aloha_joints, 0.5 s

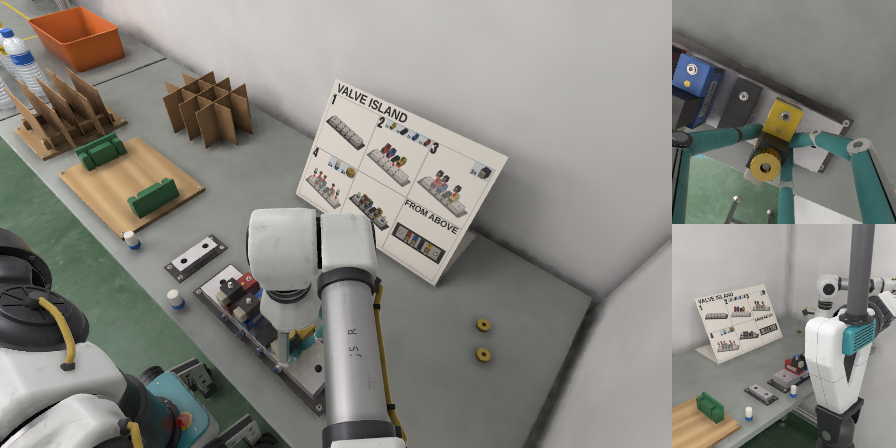R joints 44 92 -36 135 -87 91 -41, 304 -317 71, 1 1 -100, -8 -100 -1, 17, tips 0 -32 198, 7 4 197, -2 5 197. Torso joints 302. Base. Camera 134 -532 696, 51 42 -75, 65 -76 2
[0.772, 1.598, -0.624, 2.363, -1.513, 1.591, -0.719, 0.10, 0.000, -0.032, 0.198, 0.007, 0.004, 0.197, -0.002, 0.005, 0.197, 0.302, 0.000, 0.000, 0.000]

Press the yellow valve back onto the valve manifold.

[0.766, 1.598, -0.631, 2.363, -1.521, 1.581, -0.719, 0.13, 0.000, 0.005, 0.187, -0.004, -0.020, 0.187, 0.011, -0.024, 0.184, 0.302, 0.000, 0.000, 0.000]
